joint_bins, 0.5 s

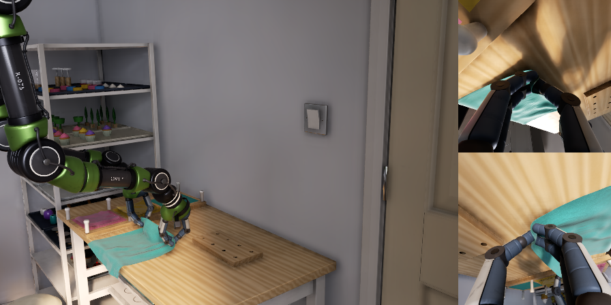R joints -8 0 75 -7 -36 -141, 517 -128 818, 4 31 -95, -94 34 7, 0, tips 0 -6 143, 12 5 145, -12 5 145. L joints -5 4 68 57 -43 117, 517 78 820, 3 -31 -95, 77 -60 22, 0, tips 0 4 145, 12 -4 147, -12 -3 147. Torso joints 791. Base. Camera -136 -1302 1383, 59 78 -21, 80 -61 -3

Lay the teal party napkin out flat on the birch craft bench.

129 136 118 131 128 125 0 128 128 128 128 128 128 128 128 128 129 138 116 129 125 126 0 128 128 128 128 128 128 128 128 128 128 128 128 128
